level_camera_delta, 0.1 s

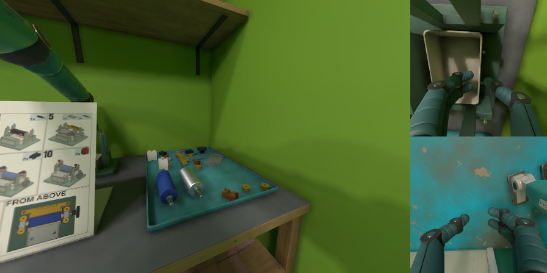R 99 700 -466, 0 100 0, -41 0 91, 33, tips 0 -26 146, 12 24 147, -12 24 147. L -498 189 564, -1 100 -3, -43 2 90, 18, tips 0 18 146, 12 -17 147, -12 -17 147. Base. Head 46 11. Camera 1047, 0 19 98, 100 0 0

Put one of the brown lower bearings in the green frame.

R500500500500500500501t500500500i500500500m500500500 L500475501500500500501t500500500i500500500m500500500 B500500500 E500500
